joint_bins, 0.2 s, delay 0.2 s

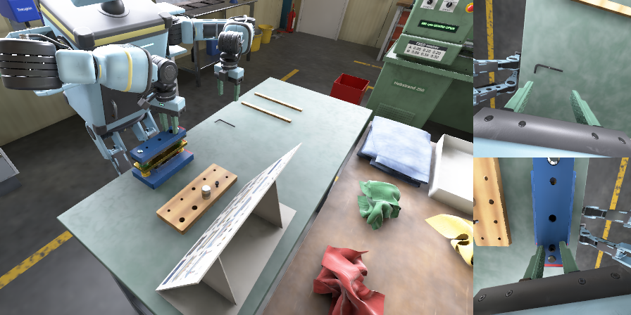R joints 132 22 -109 119 -77 72 164, 371 -60 144, 1 -1 -100, -96 -29 0, 28. L joints 107 60 -82 130 93 -95 -18, 373 252 152, 0 0 -100, 100 5 0, 70. Torso joints 458. Base. Camera 975 -494 660, -44 60 -67, 78 62 4

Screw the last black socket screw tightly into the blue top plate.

132 130 134 123 136 135 113 65 128 128 128 128 128 128 128 162 128 128 128 128
